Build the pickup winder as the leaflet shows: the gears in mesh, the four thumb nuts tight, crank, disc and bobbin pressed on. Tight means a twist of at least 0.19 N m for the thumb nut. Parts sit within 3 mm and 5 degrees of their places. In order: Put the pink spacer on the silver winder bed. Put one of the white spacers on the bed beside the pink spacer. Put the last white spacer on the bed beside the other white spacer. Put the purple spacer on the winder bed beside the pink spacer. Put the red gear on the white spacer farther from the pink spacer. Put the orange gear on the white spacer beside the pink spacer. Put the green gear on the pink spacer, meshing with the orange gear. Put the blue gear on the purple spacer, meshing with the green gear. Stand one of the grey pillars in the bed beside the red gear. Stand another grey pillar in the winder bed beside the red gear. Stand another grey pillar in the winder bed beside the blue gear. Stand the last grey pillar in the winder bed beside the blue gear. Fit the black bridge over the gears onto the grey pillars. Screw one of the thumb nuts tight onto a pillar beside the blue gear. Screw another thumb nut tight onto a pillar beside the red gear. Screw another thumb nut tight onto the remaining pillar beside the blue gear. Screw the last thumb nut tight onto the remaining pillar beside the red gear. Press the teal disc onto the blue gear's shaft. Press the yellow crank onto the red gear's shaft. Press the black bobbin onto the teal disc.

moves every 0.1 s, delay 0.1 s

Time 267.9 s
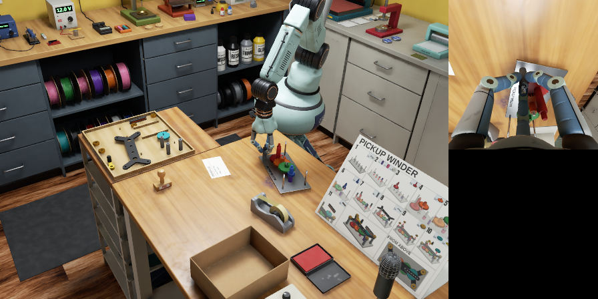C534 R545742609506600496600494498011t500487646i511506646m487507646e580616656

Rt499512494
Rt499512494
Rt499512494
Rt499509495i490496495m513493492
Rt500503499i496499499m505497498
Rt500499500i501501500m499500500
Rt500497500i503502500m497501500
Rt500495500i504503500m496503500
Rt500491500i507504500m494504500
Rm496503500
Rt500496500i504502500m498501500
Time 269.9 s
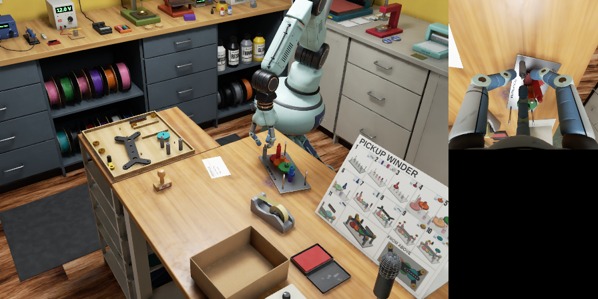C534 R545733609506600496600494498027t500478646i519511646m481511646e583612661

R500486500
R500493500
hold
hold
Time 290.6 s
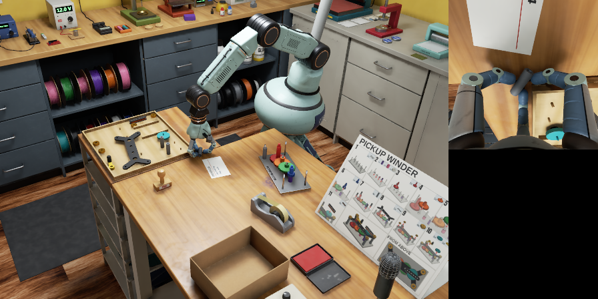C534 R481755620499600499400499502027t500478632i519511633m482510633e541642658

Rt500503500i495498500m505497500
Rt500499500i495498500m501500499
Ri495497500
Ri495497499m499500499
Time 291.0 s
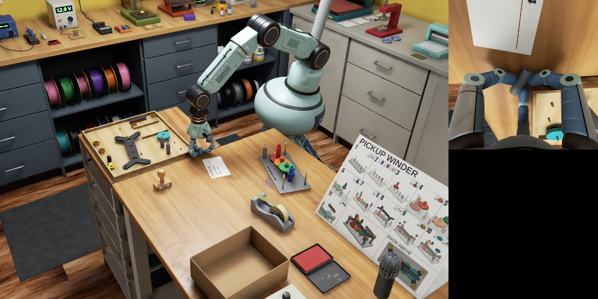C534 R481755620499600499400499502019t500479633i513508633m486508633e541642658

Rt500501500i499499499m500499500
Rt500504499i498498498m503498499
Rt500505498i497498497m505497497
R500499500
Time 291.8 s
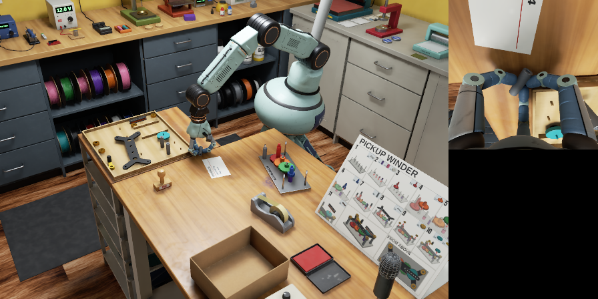C534 R481754620499600499400499502014t500480633i510507632m490507631e541641659

R500493501
R500493501
R500493500
R500494499
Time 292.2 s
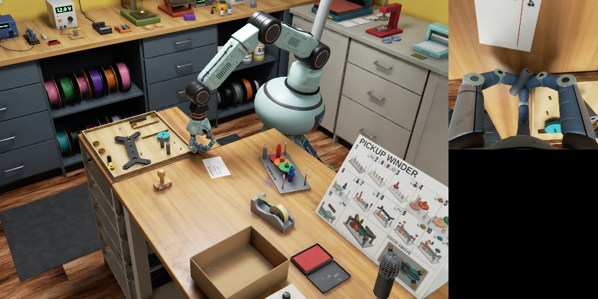C534 R481750620499600499400499502013t500480632i509507632m490507631e542639659

hold
hold
hold
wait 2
R507479499496498500500
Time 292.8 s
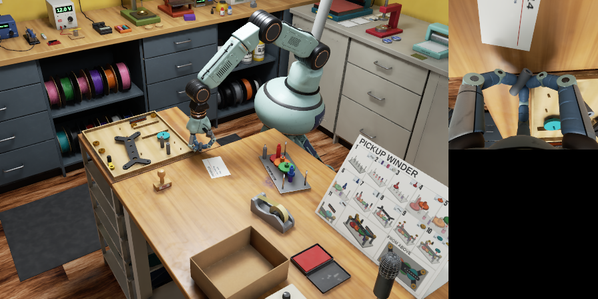C534 R481749620499600499400499502013t500480632i509507632m490507631e543639660

R514460498490496500500
R522461497487494499500
R526474496486493498500
R527481494486492498500
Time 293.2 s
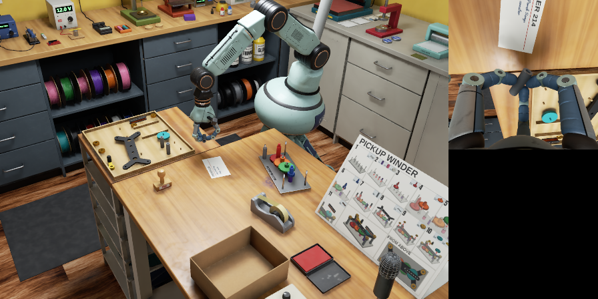C534 R486737619500599487400499497013t500480632i509507632m490507631e549627664

R528481493485492498500
R528481494485493498500
R527482495485493498500
R525487496486492497500
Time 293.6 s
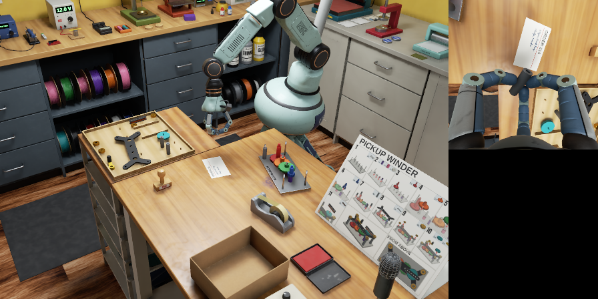C534 R498729616504594466401499485013t500480632i509507632m490507631e556617670

R523491498487492496500
R522494499488493496500
R523494499488493496500
R523494498488493496500
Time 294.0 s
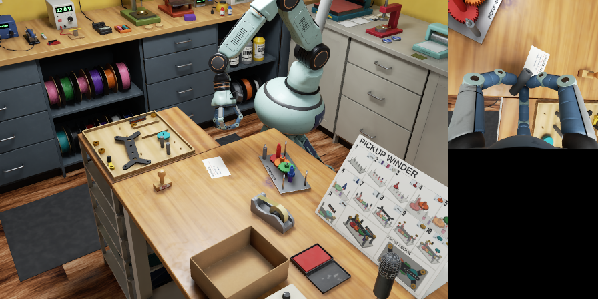C534 R509724614513585449403500475013t500480632i509507632m490507631e560613674

R522495498488493496500
R522496499488493496500
R523495500487493495500
R523496500487493495500
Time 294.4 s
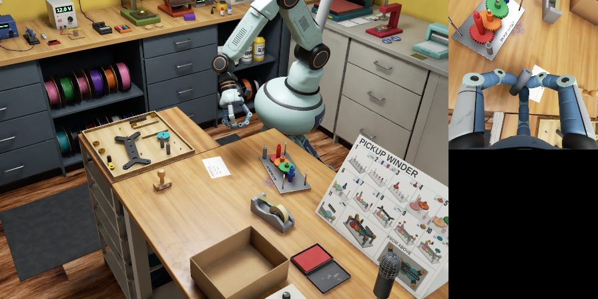C534 R520721613523574437406500465013t500480632i509507632m490507631e560612676

R523498501488493494500
R523500501489493493500
R523500501489493493500
R522500501489494494500
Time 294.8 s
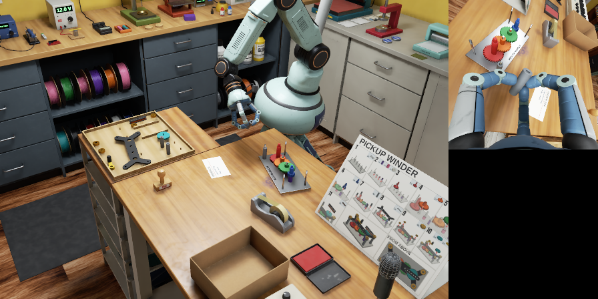C534 R530720613536560428410500456013t500480632i509507632m490507631e557613676

R521499501488494494500
R522500502488493493500
R522500501489493493500
R526504498489493493500
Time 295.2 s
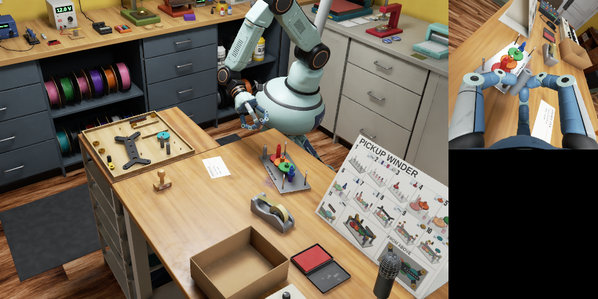C534 R540719614547543423415500448013t500480632i509507631m490507631e552617675

R530508496488493492500
R530510496488493491500
R529510496488493490500
R530511496488493490500
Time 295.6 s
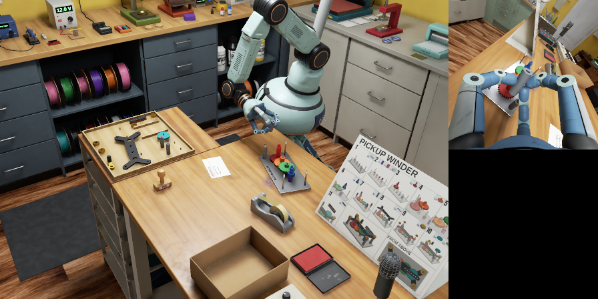C534 R552721613559524423421500439013t500480632i509507631m490507631e547626668

R528511495489494491500
R519509497492496494500
R510508499496497496500
R506507500497498497500
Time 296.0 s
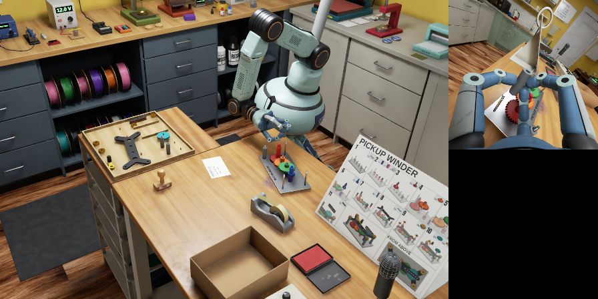C534 R564725611568503426426500432013t500480632i509507631m490507631e543640658

R506507500497499498500
R504505500
hold
hold
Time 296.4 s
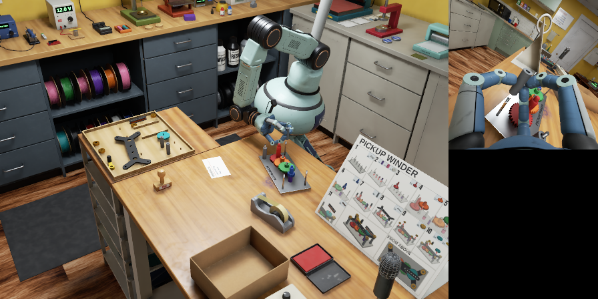C534 R566727611569499427427500431013t500480632i509507631m490507631e543643656

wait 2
R500501500
R499502501
R499503501501500500500
R500503501501500501500
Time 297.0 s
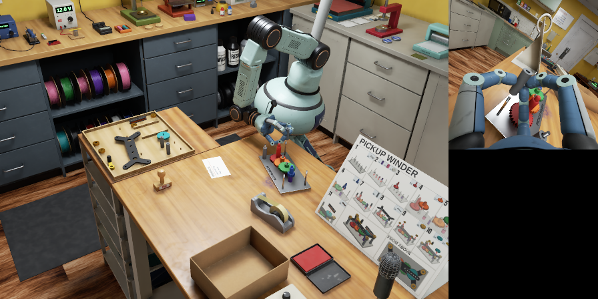C534 R566728611569499427427500431013t500480632i509507631m490507631e542643656

R500503501501500501500
R500503501501500501500
hold
R500501500
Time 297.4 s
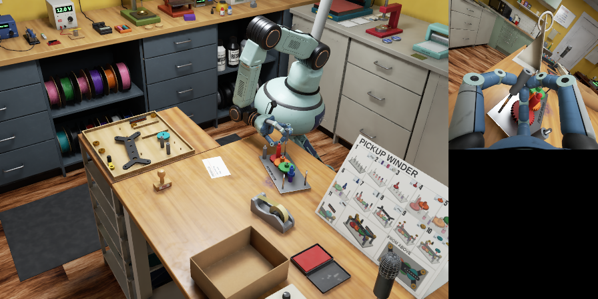C534 R566729612569501427427500431013t500480632i509507631m490507631e542643656

hold
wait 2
R500501499
R500502499
R499503499
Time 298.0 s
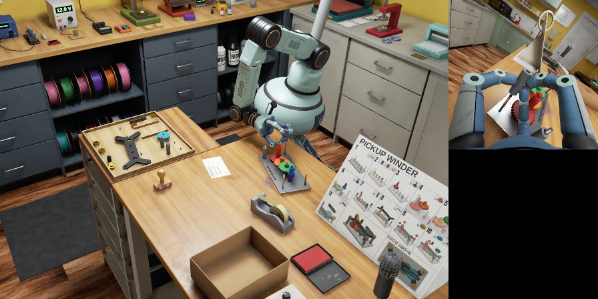C534 R566730611569502427427500431013t500480632i509507631m490507631e542644656

R499503500
R500503500
R500504500
R500504499
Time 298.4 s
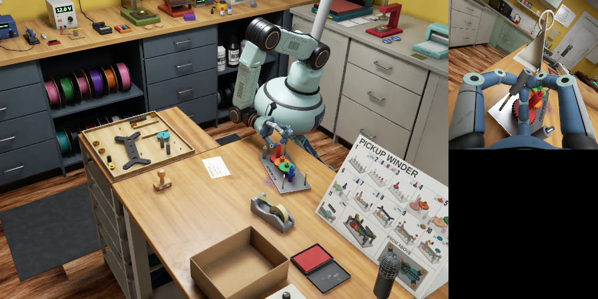C534 R566731611569502427427500431013t500480632i509507631m490507631e541645656

R500503499
hold
hold
hold
hold
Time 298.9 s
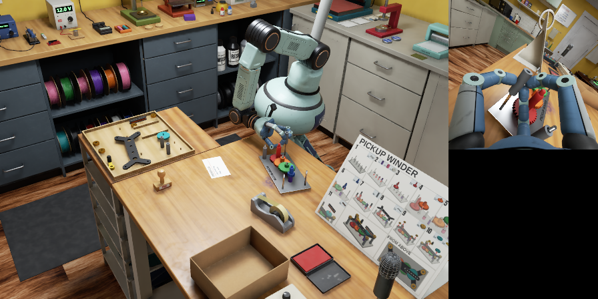C534 R566732611569502427427500431012t500480632i509507631m490507631e541646655

hold
R500502501
R500503501
R499504500
R500503500
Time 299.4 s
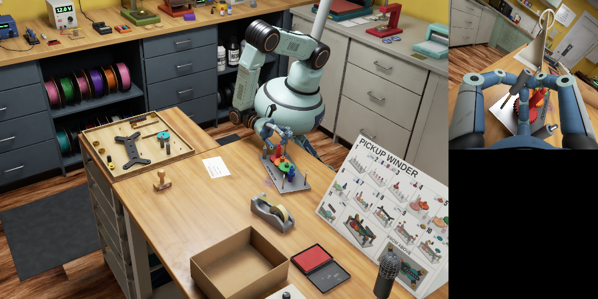C534 R566733611569502427427500431012t500480632i509507631m490507631e541647655

R500503500
R500504500
R500504500
R501504500
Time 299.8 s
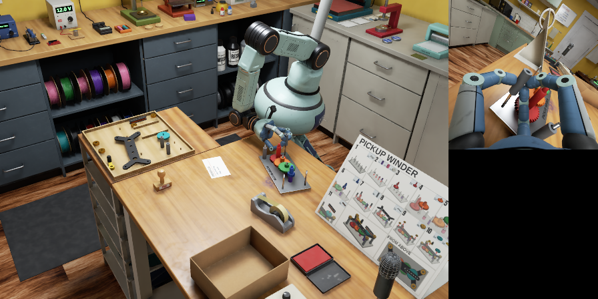C534 R566735611569502427427500431012t500480632i509507631m490507631e540649655

hold
R500501500
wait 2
Rt500502499i499498499m501499499
Rt500500501i499500500m501500500
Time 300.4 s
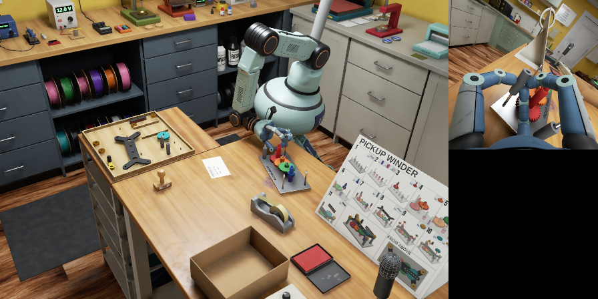C534 R566735611569502427427500431012t500480632i509507631m490507631e540649654

Rt500498500i502501500m498501500
Rt500496499i504502500m496502500
Rt500492499i512506500m489505500
Rt500493500i512505501m489505501
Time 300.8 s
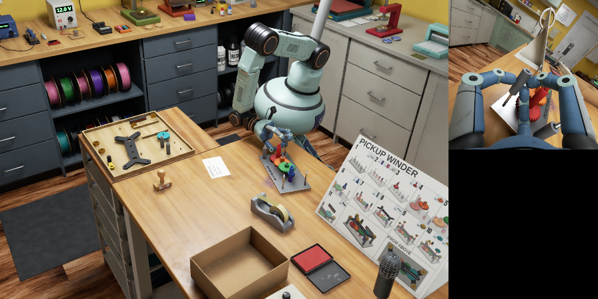C534 R566735611569502427427500431018t500477632i511509631m488509631e540649654

Rt500499500i509503501m492503501
Rt500502500
hold
hold
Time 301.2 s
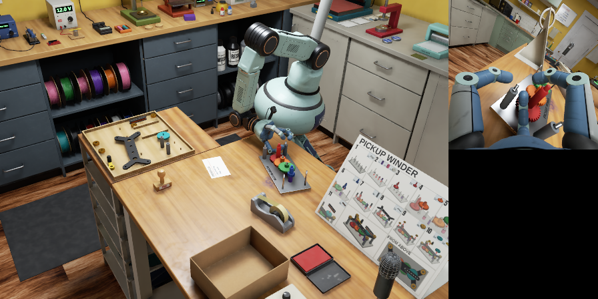C534 R566735611569502427427500431034t500474632i521513632m479512632e540649654

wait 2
R498495502
R495491504
R494488506
R494486507
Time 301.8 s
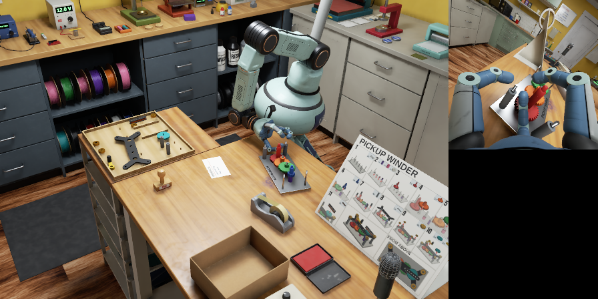C534 R564733613569502427427500431034t500475632i521513632m479512632e540646657

R494485507
R492485507501499501500
R484486506505500505500
R475486505509500509500
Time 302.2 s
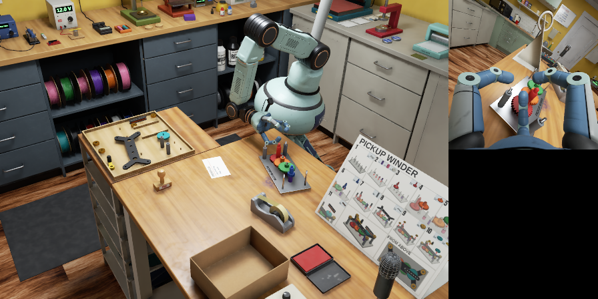C534 R561727616569504428427500431034t500475632i521513632m479512632e540638663

R471486505511500510500
R472486505512500510500
R473486505512500511500
R473486505511499511500
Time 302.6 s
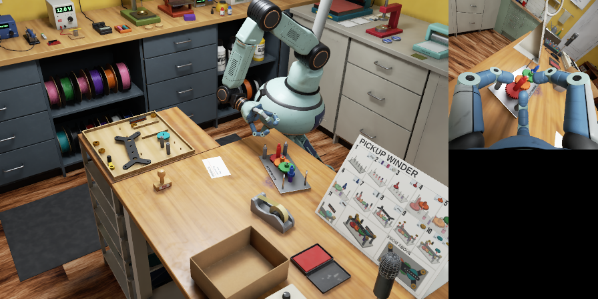C534 R550722618567523429427500431034t500475632i522513632m479512632e543628670

R473491503511498511500
R473497500510497511500
R473499499510496512500
R474498500510496512500
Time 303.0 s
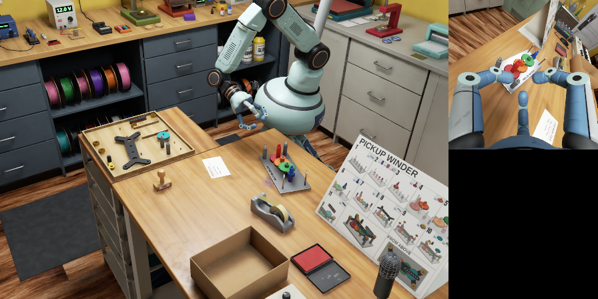C534 R537719619562547438430499429034t500475632i522513632m479512632e548620675

R474499501511496512500
R472499500511496512500
R473500499510496512500
R473500499510496512500
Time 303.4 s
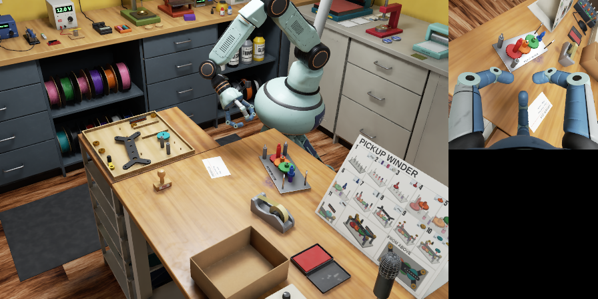C534 R526719620557564449434498425034t500475632i522513632m479512632e550619675

R474500499510496512500
R475500499510496511500
R479500499508497509500
R485500500505498506500
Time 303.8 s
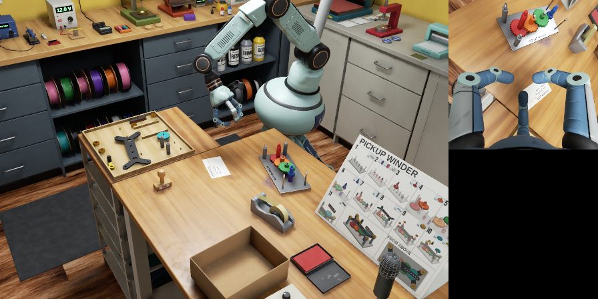C534 R513719619546581464440499420034t500475632i522513632m479512632e550620673

R493500500503499504500
hold
hold
hold
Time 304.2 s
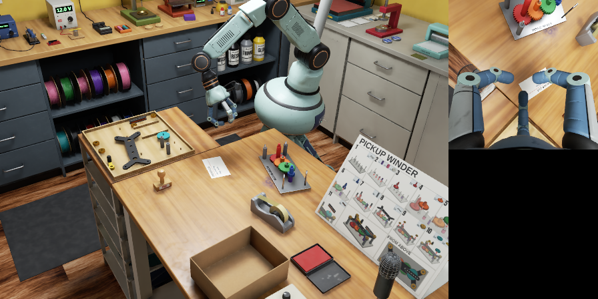C534 R510719619543585468441499419034t500475632i522513632m479512632e550620672

Rm499500501
Rt500494506i506503506m494504506
Rt500477514i521512514m479512514
Rt500458515i534519515m467519515
Rt500457508i538522508m462522508
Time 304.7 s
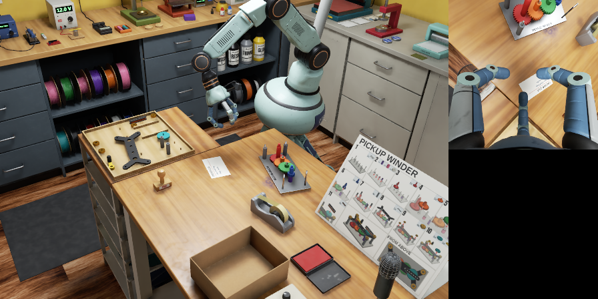C534 R510719619543585468441499419063t500460643i534520643m466520643e550620672

Rt500466500m473516502
Ri518510498m482511498
Rm491505498
Ri505503499
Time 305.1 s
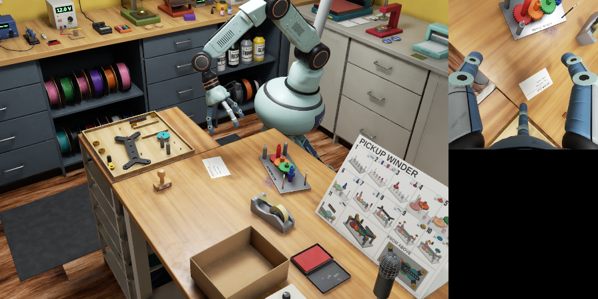C534 R510719619543585468441499419142t500419647i568539647m431540647e550620672

R499500500t500505500i497498500m503498500
R492502500501499502500t500508501i495498502m504497502
R483503500502497505500t500506500i497498500m503498500
R472504499504494510500t500510499i491495499m509495499
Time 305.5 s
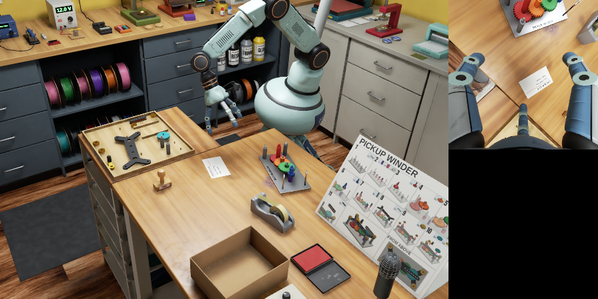C534 R508720620541586469442499418138t500424647i567539648m433539648e549621672

R463505499505493513500t500509500
R459506498505492514500t500508500i492495499m508495499
R458506498505492515500t500505500i491495500m509495500
R459506498505492515500t500504500i490494500m510494500
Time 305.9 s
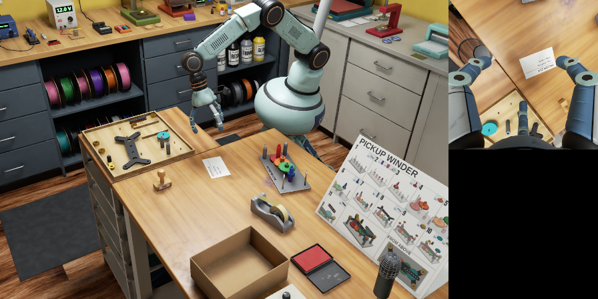C534 R490722619525595480454494412114t500435647i556532647m444532647e544628669

R460507498505492515500t500505500i490494500m510494500
R460507498506492515500t500507500i490494500m510494500
R459506498506492515500t500508500i490494500m510494500
R458505497505492516500t500508500i490494500m510494500
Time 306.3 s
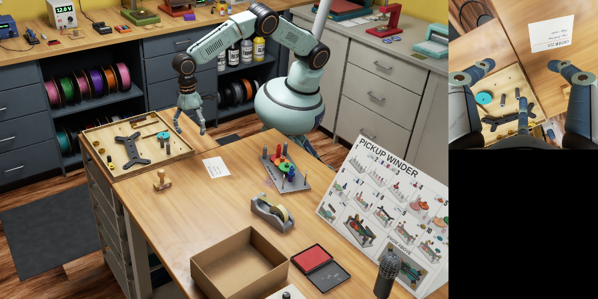C534 R474725618509599489465493407093t500442647i546526647m455526647e540634667

R460506497505492515500t500508500i490494500m510494500
R470509497503495509500t500508500i489494500m511494500
R480512498t500508500i489494500m511494500
R484513499500500502500t500511500i489494500m511494500
